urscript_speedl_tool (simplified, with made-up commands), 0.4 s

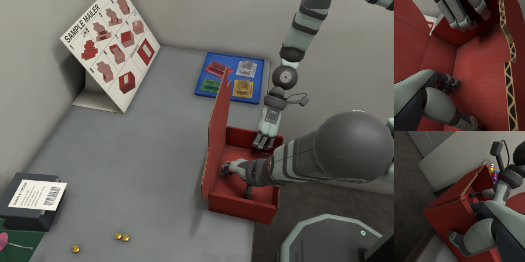R 204 706 609, -20 98 5, -24 0 -97, 3, tips 14 34 101, 25 49 103, 3 50 102, -10 52 101. L 127 731 481, -10 99 -4, 52 1 -85, 75, tips 11 3 105, 17 -83 106, 3 -86 105, -11 -85 103. Base. Camera 1504, 1 73 68, 100 -2 0

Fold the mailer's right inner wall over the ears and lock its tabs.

right: speedl(in_tool([0.000, -0.001, 0.000, 0.00, 0.00, 0.00]), a=5)
right: rq_move(255)
right: set_thumb([0.003, 0.006, 0.001])
right: set_index([-0.001, -0.014, -0.005])
right: set_middle([0.002, -0.014, -0.004])
right: set_ring([0.000, -0.007, 0.000])
left: speedl(in_tool([0.000, 0.000, 0.000, 0.00, 0.00, 0.00]), a=5)
left: rq_move(66)
left: set_thumb([-0.001, 0.019, -0.004])
left: set_index([-0.001, -0.011, -0.002])
left: set_middle([0.000, -0.003, -0.002])
left: set_ring([0.000, 0.000, 0.000])
set_base([0.000, 0.000, 0.000])
